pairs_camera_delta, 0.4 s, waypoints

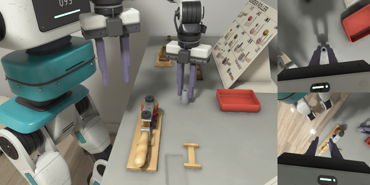R -58 -35 617, 4 87 50, 93 -21 29, 42. L 157 0 805, 4 87 50, 87 21 -44, 25. Base. Camera 1272, -4 -87 -50

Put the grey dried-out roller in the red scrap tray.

L: position x=-1 y=-15 z=-8 grip=-4 | base forward=+0 left=+0 turn_left=+0.0
